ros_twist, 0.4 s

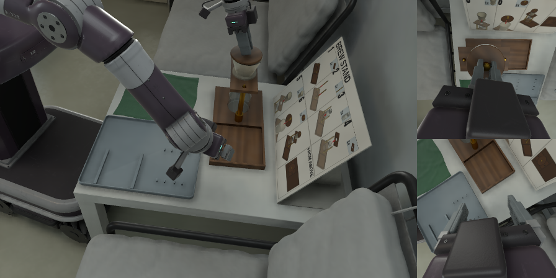R 590 -77 159, 8 58 -81, 99 -13 0, 92. L 579 242 240, 34 4 -94, 10 -99 0, 16. Base. Camera 743 -652 844, -18 65 -74, 94 34 6

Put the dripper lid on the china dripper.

right_twist: {linear: {x: 0.000, y: 0.000, z: 0.000}, angular: {x: 0.00, y: 0.00, z: 0.00}}
right_gripper: {position: 0.092}
left_twist: {linear: {x: -0.001, y: 0.001, z: -0.009}, angular: {x: 0.00, y: 0.00, z: 0.00}}
left_gripper: {position: 0.000}
cmd_vel: {linear: {x: 0.000, y: 0.000}, angular: {z: 0.000}}
